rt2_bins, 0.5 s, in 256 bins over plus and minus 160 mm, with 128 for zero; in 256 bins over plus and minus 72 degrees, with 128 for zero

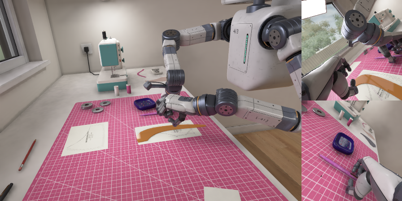R 385 -46 0, 0 0 -100, -2 -100 0, 12, tips 17 28 106, 18 66 107, 6 44 74, -10 40 66, -21 39 59. L 436 134 74, 49 -35 -80, -66 46 -60, 14, tips 17 -27 106, 17 -68 108, 6 -43 74, -10 -40 66, -21 -39 60. Camera 550 739 391, -11 -92 -37, -99 14 -6

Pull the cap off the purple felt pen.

0 128 128 128 128 128 128 249 128 132 128 128 121 128 128 128 128 128 128 128 128 128 128 128 128 128 128 128 128 218 128 128 128 128 128 128 128 128 128 128 128 128 128 128 128
